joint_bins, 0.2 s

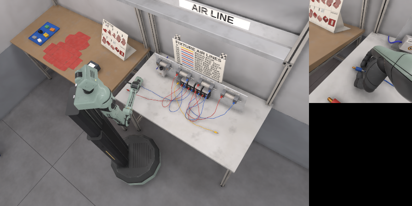R joints -73 3 97 14 -58 19, 153 548 -2, -38 22 -90, 50 87 0, 12, tips 22 35 129, 23 78 130, 8 53 89, -13 48 80. Torso joints 745. Base. Camera 609 -826 1925, -12 50 -86, 99 -2 -15

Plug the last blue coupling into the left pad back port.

128 128 128 128 128 128 14 128 131 128 129 124 128 128 128 128 128 128 128 128 128 128 128
